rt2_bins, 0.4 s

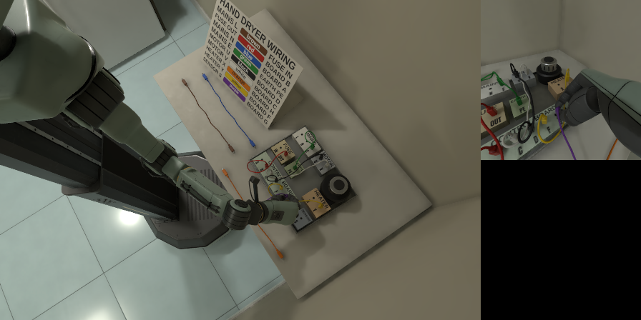R 506 -174 941, 19 45 -87, 90 -44 -3, 0, tips 10 44 148, 24 64 150, 8 54 76, -14 52 67. Base. Camera 416 -348 2045, -5 28 -96, 99 -9 -8

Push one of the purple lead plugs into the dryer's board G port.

0 127 128 133 128 128 128 255 128 128 128 128 128 128 128 128 128 128 128 128 128 128 128
